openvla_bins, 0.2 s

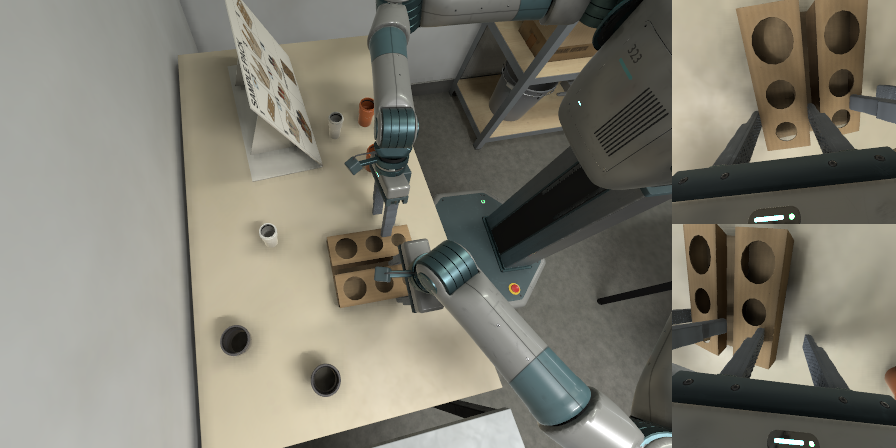R 112 -8 818, 0 66 75, -20 -74 65, 63. L 143 129 758, -10 23 97, -18 -96 21, 72. Camera 779, 6 -39 -92

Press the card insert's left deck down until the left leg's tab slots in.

128 128 128 128 128 128 125 128 128 128 128 128 128 124
